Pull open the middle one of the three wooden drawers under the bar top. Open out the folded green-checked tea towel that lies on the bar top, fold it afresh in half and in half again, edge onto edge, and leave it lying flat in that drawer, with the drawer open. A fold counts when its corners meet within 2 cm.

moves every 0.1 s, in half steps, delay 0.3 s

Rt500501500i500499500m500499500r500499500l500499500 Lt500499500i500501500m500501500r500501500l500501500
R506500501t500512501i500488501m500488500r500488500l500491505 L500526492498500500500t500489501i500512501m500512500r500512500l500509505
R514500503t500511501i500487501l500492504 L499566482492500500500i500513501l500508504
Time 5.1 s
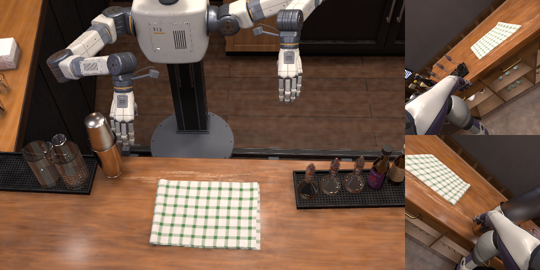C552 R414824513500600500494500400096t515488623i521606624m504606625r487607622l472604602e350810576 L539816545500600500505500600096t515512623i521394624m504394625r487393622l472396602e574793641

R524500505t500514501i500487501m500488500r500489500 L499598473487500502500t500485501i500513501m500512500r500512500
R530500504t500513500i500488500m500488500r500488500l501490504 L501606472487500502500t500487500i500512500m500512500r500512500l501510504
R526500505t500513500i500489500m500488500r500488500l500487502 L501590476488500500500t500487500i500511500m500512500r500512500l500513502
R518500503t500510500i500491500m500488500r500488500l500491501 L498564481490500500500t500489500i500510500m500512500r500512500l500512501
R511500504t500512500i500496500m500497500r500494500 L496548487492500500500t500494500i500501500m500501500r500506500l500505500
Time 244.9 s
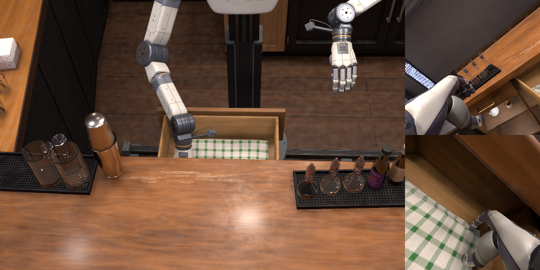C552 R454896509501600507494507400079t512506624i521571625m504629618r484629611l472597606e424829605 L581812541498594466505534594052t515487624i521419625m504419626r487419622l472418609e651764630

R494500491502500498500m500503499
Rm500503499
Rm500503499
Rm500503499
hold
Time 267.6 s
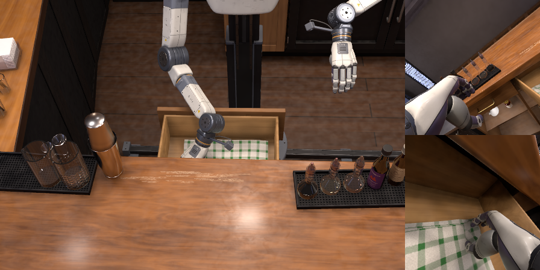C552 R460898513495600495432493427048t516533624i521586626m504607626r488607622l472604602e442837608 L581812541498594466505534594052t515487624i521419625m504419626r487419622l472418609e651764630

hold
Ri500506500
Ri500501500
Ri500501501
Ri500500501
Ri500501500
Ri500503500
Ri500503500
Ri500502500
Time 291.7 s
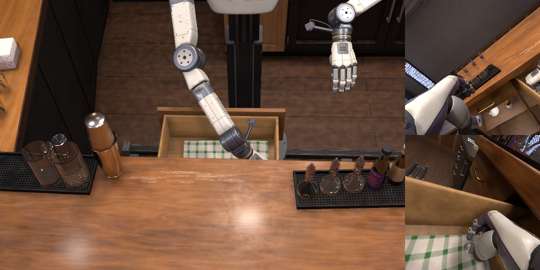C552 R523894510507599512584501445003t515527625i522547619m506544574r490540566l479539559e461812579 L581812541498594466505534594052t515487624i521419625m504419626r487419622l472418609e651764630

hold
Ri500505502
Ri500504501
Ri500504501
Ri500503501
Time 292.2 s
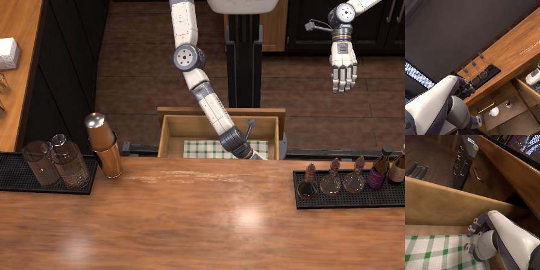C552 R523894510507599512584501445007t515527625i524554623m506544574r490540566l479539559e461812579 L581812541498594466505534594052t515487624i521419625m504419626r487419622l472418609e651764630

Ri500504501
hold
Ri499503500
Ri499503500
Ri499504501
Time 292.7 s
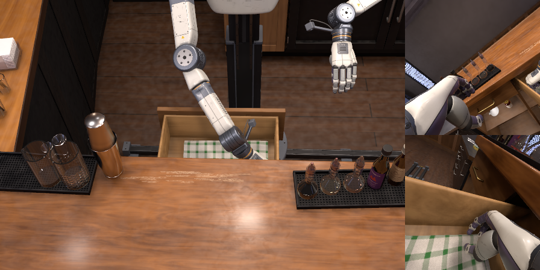C552 R523894510507599512584501445010t515527625i524560624m506544574r490540566l479539559e461812579 L581812541498594466505534594052t515487624i521419625m504419626r487419622l472418609e651764630

Ri499504501
Ri499504501
Ri499503500
Ri499503500
Ri499503500
Ri500503500
Ri500503500
Ri500503500
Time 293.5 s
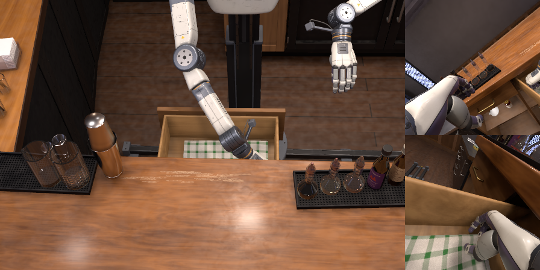C552 R523894510507599512584501445015t515527625i521569625m506544574r490540566l479539559e461812579 L581812541498594466505534594052t515487624i521419625m504419626r487419622l472418609e651764630

hold
Ri500503500
hold
Ri500503500
Ri500503500
R502502500i500504500
R502508500
R504514503i500504500
R503516505i501504501
R503516505
R504514503
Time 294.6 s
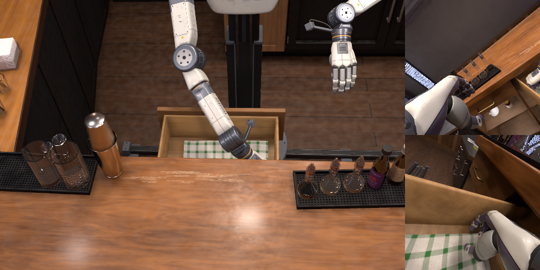C552 R522895510507599512584500445017t515527625i521573625m506544574r490540566l479539559e461812579 L581812541498594466505534594052t515487624i521419625m504419626r487419622l472418609e651764630

Ri501502500
R504506501
hold
hold
hold
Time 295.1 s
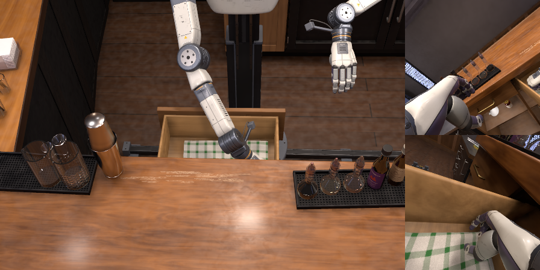C552 R522898510508599512584500445018t515527625i521576626m506544574r490540566l479539559e465812580 L581812541498594466505534594052t515487624i521419625m504419626r487419622l472418609e651764630

R502502502
R500502502
R500502502i500501500
R500502502
hold
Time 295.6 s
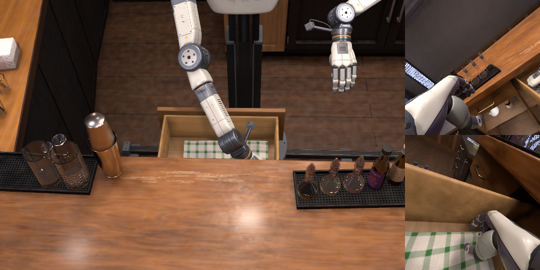C552 R522898510508599512584500445018t515527625i522576626m506544574r490540566l479539559e465812580 L581812541498594466505534594052t515487624i521419625m504419626r487419622l472418609e651764630

hold
Ri501498501
hold
hold
hold
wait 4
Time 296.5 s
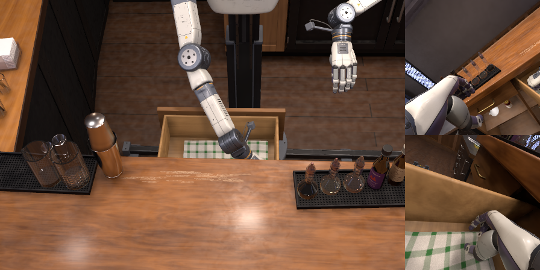C552 R522898511507599512584501445017t515528624i522575627m506544574r490540566l479539559e465812580 L581812541498594466505534594052t515487624i521419625m504419626r487419622l472418609e651764630

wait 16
Ri500496500
Ri501494499
hold
Ri500494499
Ri500495499
Ri500495499
Ri500495499
Ri499495499
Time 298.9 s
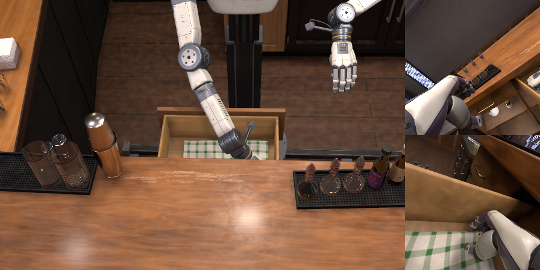C552 R522898511507599512584501445013t515528624i523567626m506544574r490540566l479539559e465812580 L581812541498594466505534594052t515487624i521419625m504419626r487419622l472418609e651764630

Ri499495498
Ri499495498
Ri499495498
Ri500495498
Ri500495498
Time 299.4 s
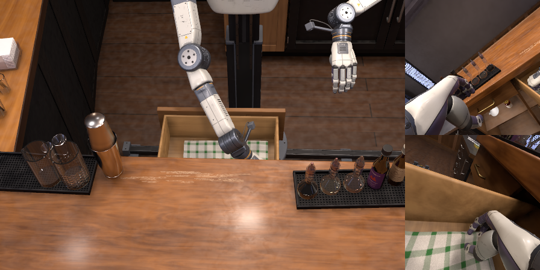C552 R522898511507599512584501445008t515528624i522559623m506544574r490540566l479539559e465812580 L581812541498594466505534594052t515487624i521419625m504419626r487419622l472418609e651764630

Ri500495498
Ri499495498
Ri499495498
Ri499495498
Ri500495498
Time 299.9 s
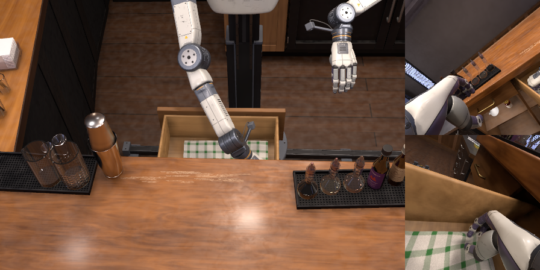C552 R522898511507599512584501445005t515527624i522551621m506544574r490540566l479539559e465812580 L581812541498594466505534594052t515487624i521419625m504419626r487419622l472418609e651764630

Ri500495497
Ri499495497
Ri499495497
Ri499496497
Ri500496497
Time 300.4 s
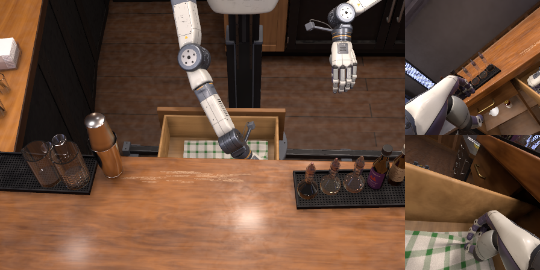C552 R522898511507599512584501445002t515527624i521545618m506544574r490540566l479539559e465812580 L581812541498594466505534594052t515487624i521419625m504419626r487419622l472418609e651764630

hold
Ri500497498
Ri499498498
Ri499498498
R500498500498500500500i500498498
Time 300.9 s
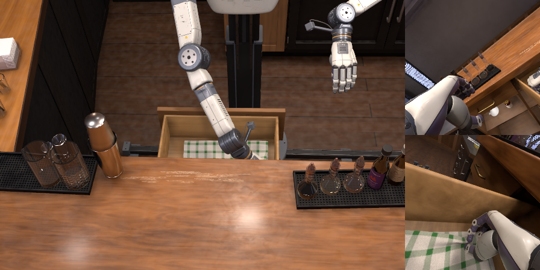C552 R522898511507599512584501445000t515527624i520540614m506544574r490540566l479539559e465812580 L581812541498594466505534594052t515487624i521419625m504419626r487419622l472418609e651764630

R500496500496500499500i500498498
R498494500494500501500e468502496
R500492500494500501500
R498492498494500501500i500499499
R501494496494500499500
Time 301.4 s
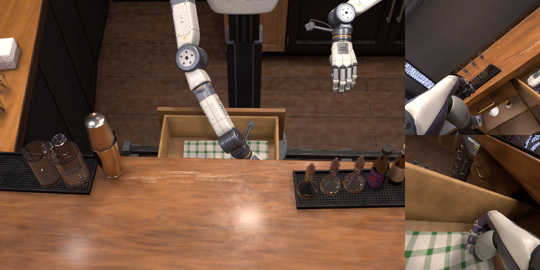C552 R522898511507599510584500445000t515527624i520537611m506544574r490540566l479539559e463813580 L581812541498594466505534594052t515487624i521419625m504419626r487419622l472418609e651764630

Ri500499499
R502500498498500500500
Ri500500499
hold
Ri500500499
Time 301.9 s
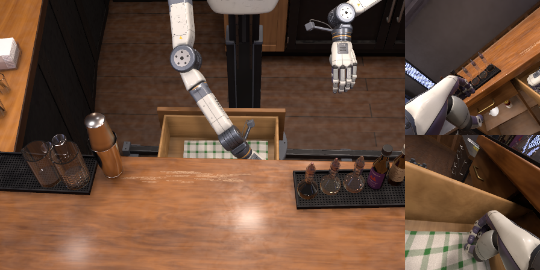C552 R522896510506600505584498445000t515527625i520536610m506544574r490540566l479539559e457813579 L581812541498594466505534594052t515487624i521419625m504419626r487419622l472418609e651764630

Ri500504503
hold
Ri500504503
Ri500504503
Ri500504503
Ri500504503
Ri500505503
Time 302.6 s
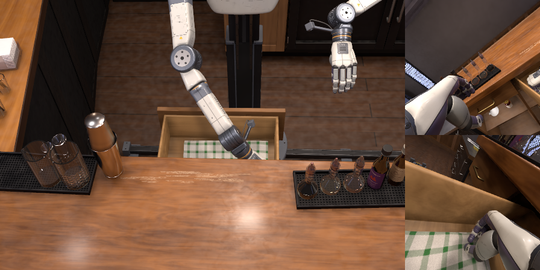C552 R522897510506600505584497445000t515527625i520540612m506544574r490540566l479539559e458813579 L581812541498594466505534594052t515487624i521419625m504419626r487419622l472418609e651764630

Ri500505503
Ri500505503
Ri500505503
Ri500505503
Ri500505502
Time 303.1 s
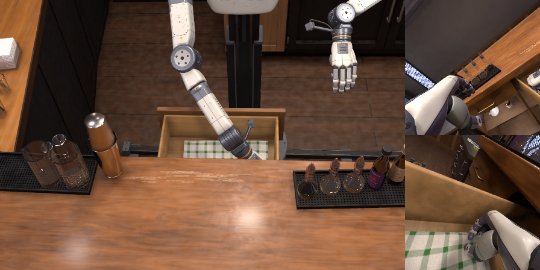C552 R522897510506600505584497445004t515527625i520547617m506544574r490540566l479539559e458813579 L581812541498594466505534594052t515487624i521419625m504419626r487419622l472418609e651764630

Ri500505502
Ri501505502
Ri501505502
R500496500502500500500i500505502
R500492500504500499500i500505502
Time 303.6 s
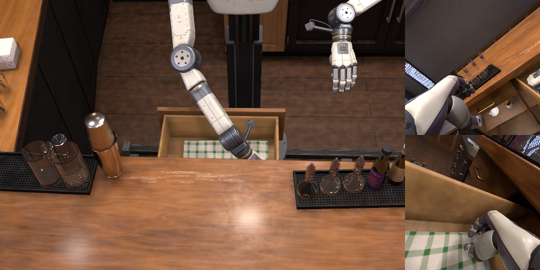C552 R522897510506600505584497445007t515527625i520554621m506544574r490540566l479539559e458813579 L581812541498594466505534594052t515487624i521419625m504419626r487419622l472418609e651764630

R500490500508500500500i500505502
R500494500510500500500i500505501
R500498500508500500500
Ri500503500
Ri500504501
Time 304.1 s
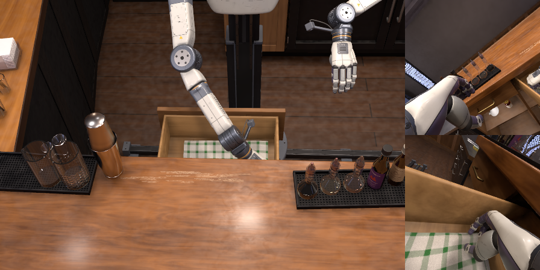C552 R522895510507599509584499445012t515527625i521563625m506544574r490540566l479539559e459812579 L581812541498594466505534594052t515487624i521419625m504419626r487419622l472418609e651764630

Ri500504501
Ri500504500
hold
Ri500503500
Ri501504501
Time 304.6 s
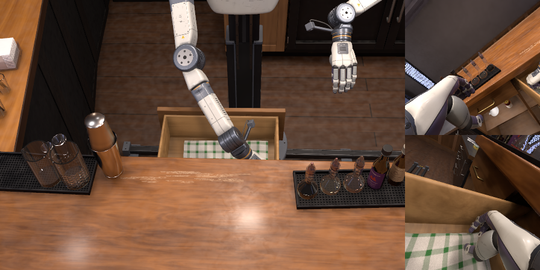C552 R522895510507599512584501445015t515527625i521569626m506544574r490540566l479539559e460812579 L581812541498594466505534594052t515487624i521419625m504419626r487419622l472418609e651764630

hold
Ri500501500
hold
hold
hold
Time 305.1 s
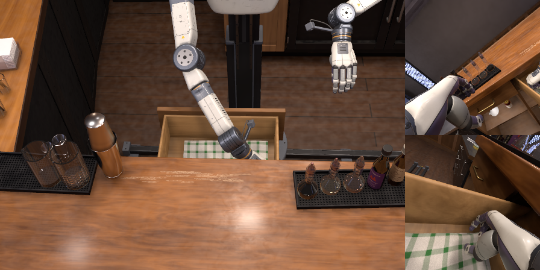C552 R522895510507599512584501445017t515527625i521573626m506544574r490540566l479539559e460812579 L581812541498594466505534594052t515487624i521419625m504419626r487419622l472418609e651764630

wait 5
R500506502
R500512502
R500516502
R500512500
R500508500
R500504500
hold
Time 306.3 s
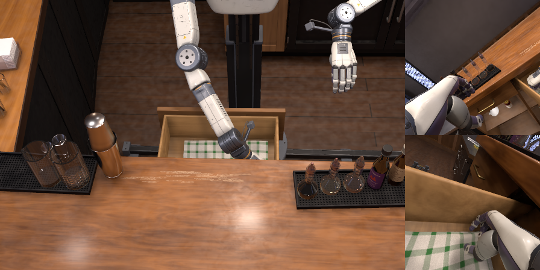C552 R521898510507599512584501445017t515527625i521573626m506544574r490540566l479539559e463812579 L581812541498594466505534594052t515487624i521419625m504419626r487419622l472418609e651764630

R500502500
hold
hold
Ri501497500
hold
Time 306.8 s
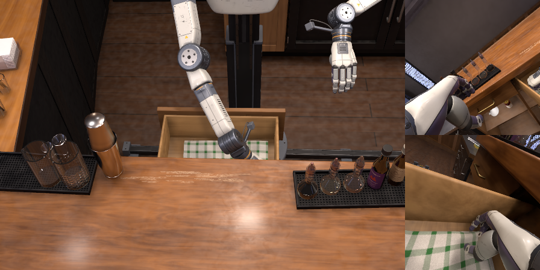C552 R522898510507599512584501445017t515527625i521573626m506544574r490540566l479539559e465812579 L581812541498594466505534594052t515487624i521419625m504419626r487419622l472418609e651764630

hold
Ri501498501
Ri501498501
Ri500498500
Ri500498500
Ri500498500
Ri500498500
Ri500498500
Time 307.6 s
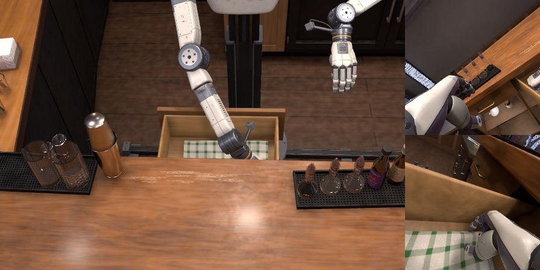C552 R522898510507599512584501445014t515526625i522568626m506544574r490540566l479539559e465812579 L581812541498594466505534594052t515487624i521419625m504419626r487419622l472418609e651764630

Ri500498500
Ri500498500
Ri500498500
Ri500498500
Ri499498500
Ri499498500
Ri500498500
Ri500498500
Ri500498500
Ri500495499
Ri500495499
Ri500495499
Ri499495498
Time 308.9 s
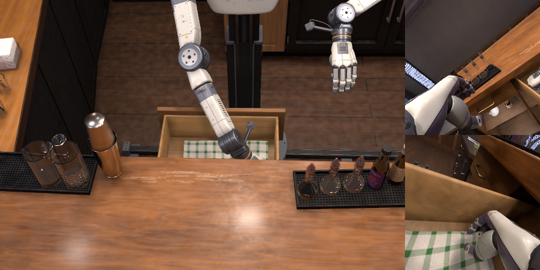C552 R522898510507599512584501445011t515527625i522561626m506544574r490540566l479539559e465812579 L581812541498594466505534594052t515487624i521419625m504419626r487419622l472418609e651764630

Ri499495498
Ri499495498
Ri500495498
Ri500495498
hold
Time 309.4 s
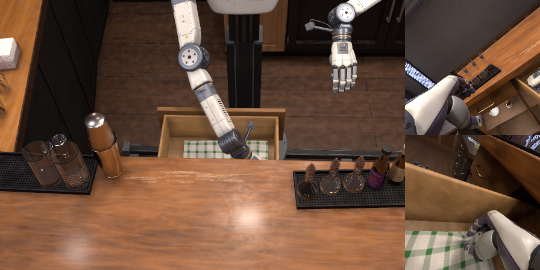C552 R522898510507599512584501445007t515526625i521553624m506544574r490540566l479539559e465812579 L581812541498594466505534594052t515487624i521419625m504419626r487419622l472418609e651764630

hold
Ri500498499
Rt499505500
hold
Rt500506500
Rt501507499
Rt501508499i499499499
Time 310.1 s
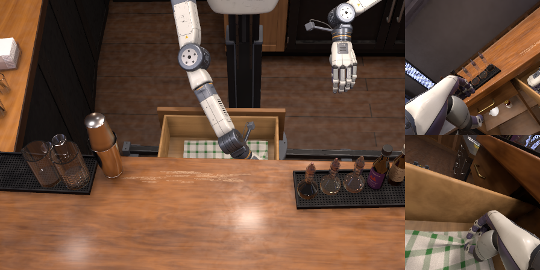C552 R522898510507599512584501445003t515528625i521547621m506544574r490540566l479539559e465812579 L581812541498594466505534594052t515487624i521419625m504419626r487419622l472418609e651764630

Rt501508499
Rt501508499
Rt501509498
Rt502510498
R500502500i500496498
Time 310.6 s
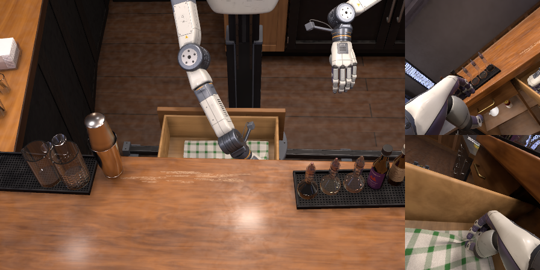C552 R522898510507599512584501445000t515533625i520548622m506544574r490540566l479539559e465812579 L581812541498594466505534594052t515487624i521419625m504419626r487419622l472418609e651764630

Rt502510497i500496498
Rt502511497
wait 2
R500498500498500500500
R500496500496500501500
R500496500494500501500
R500494502494500499500
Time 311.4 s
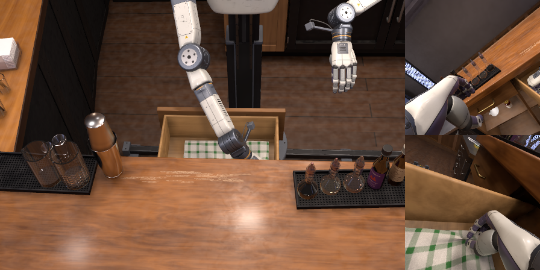C552 R522898510507599512584501445000t515536625i521550622m506544574r490540566l479539559e464812579 L581812541498594466505534594052t515487624i521419625m504419626r487419622l472418609e651764630

R500492500494500499500
R500492498494500501500
R500496498496500501500
hold
hold
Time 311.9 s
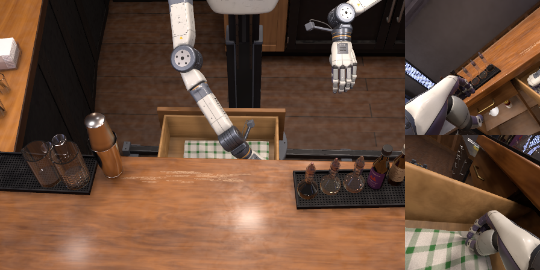C552 R522897510507600507584498445000t515537625i521551622m506544574r490540566l479539559e458813580 L581812541498594466505534594052t515487624i521419625m504419626r487419622l472418609e651764630

R498498498498500500500
R497498495496500499500
R497498493494500499500
R497500493
R497502493496500501500
R499502494
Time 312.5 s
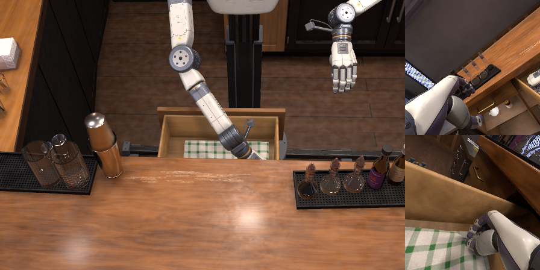C552 R521896509507600504584496445000t515537625i521551622m506544574r490540566l479539559e456813580 L581812541498594466505534594052t515487624i521419625m504419626r487419622l472418609e651764630

hold
Rt502510497
hold
hold
R498500498498500500500
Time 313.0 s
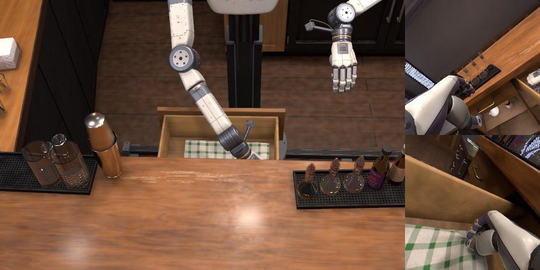C552 R521896508506600501584496446000t516537625i521551622m506544574r490540566l479539559e456813580 L581812541498594466505534594052t515487624i521419625m504419626r487419622l472418609e651764630

R499502496
R499504496
R502506498
hold
R502502500
R498502498
hold
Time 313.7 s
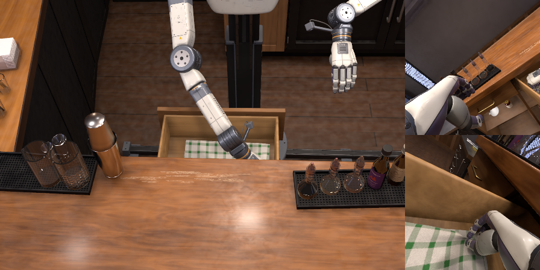C552 R521897507506600500584495446000t516537625i521551622m506544574r490540566l479539559e458814580 L581812541498594466505534594052t515487624i521419625m504419626r487419622l472418609e651764630

hold
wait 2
Rt500496500i500505502
hold
R500500500i500505502
Rt500495500i500505502
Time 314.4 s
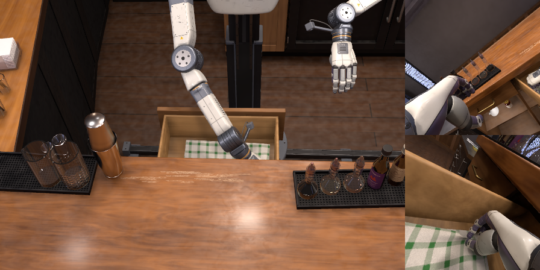C552 R521897507506600500584495446000t516537625i521551622m506544574r490540566l479539559e459814580 L581812541498594466505534594052t515487624i521419625m504419626r487419622l472418609e651764630

Rt499495500i500504501
Rt499494500
Rt499495500
Rt500497500
hold
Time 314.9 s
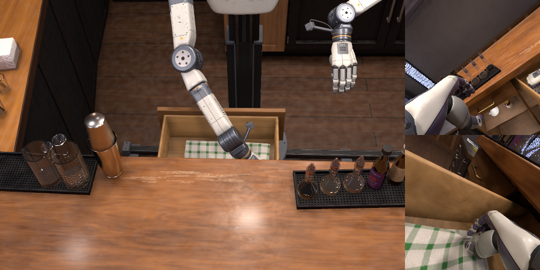C552 R521897507506600500584495446006t515530625i521558625m506544574r490540566l479539559e458814580 L581812541498594466505534594052t515487624i521419625m504419626r487419622l472418609e651764630

hold
R500494500498500500500
R502490500
R500486502496500501500
R499484504496500501500
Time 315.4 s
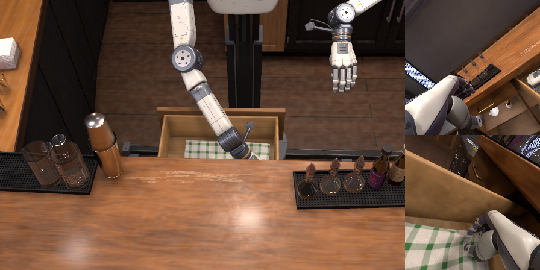C552 R521897507506600500584495446010t515526625i521559625m506544574r490540566l479539559e458814580 L581812541498594466505534594052t515487624i521419625m504419626r487419622l472418609e651764630

R497480506494500501500
R498478512494500499500e452490493
R492476521e446486494
R489478524
R492486519
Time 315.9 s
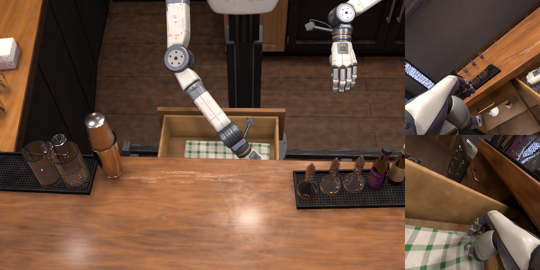C552 R521892508506600495584493446010t515526625i521559625m506544574r490540566l479539559e449812579 L581812541498594466505534594052t515487624i521419625m504419626r487419622l472418609e651764630

hold
hold
hold
hold
R495488507498506500500
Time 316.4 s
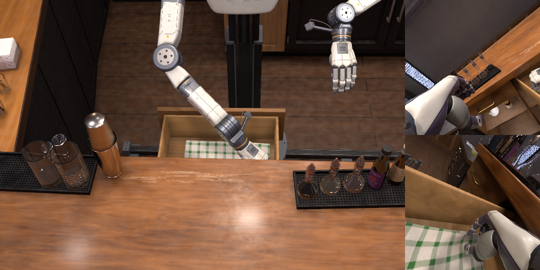C552 R519889512506600495584492446010t515526625i521559625m506544574r490540566l479539559e442811579 L581812542498594466505534594052t515487624i521419625m504419626r487419622l472418609e651764630

R489478516496514497500
R483470523496520497500
R481466527498524498500
R477462524500528498500
R473460521502534498500
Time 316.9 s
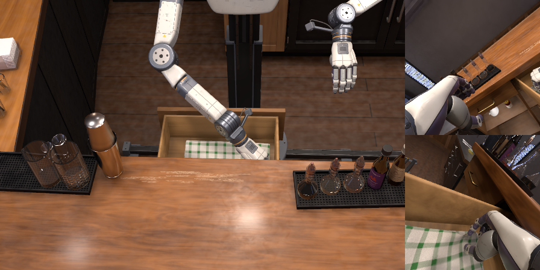C552 R517886514507600493579490439010t515526625i521559625m506544574r490540566l479539559e435810580 L581812541498594466505534594052t515487624i521419625m504419626r487419622l472418609e651764630

R472462519502536498500
R472464517502536498500
R471468513503534496500
R474472509503534496500
R477480506504530499500
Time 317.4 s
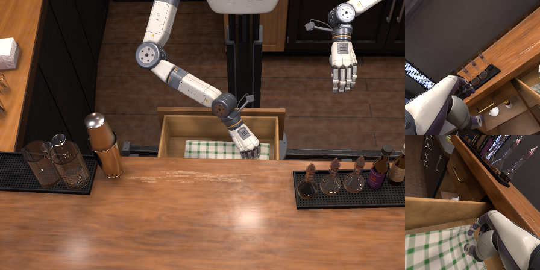C552 R511876520506599492560490421010t515526625i521559625m506544574r490540566l479539559e426814586 L581812541498594466505534594052t515487624i521419625m504419626r487419622l472418609e651764630

R481486502504524499500e493502505
hold
R498498500502504500500
hold
R500500500
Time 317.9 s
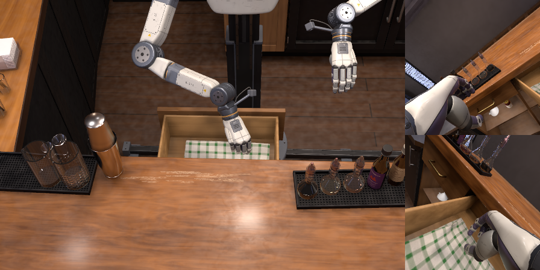C552 R505870522507600493538491408010t515526625i521559625m506544574r490540566l479539559e422818591 L581812541498594466505534594052t515487624i521419625m504419626r487419622l472418609e651764630

hold
R505518495502498500500
R517550485508494502500
R527574479512492502500
R531576475510492502500
R528566479
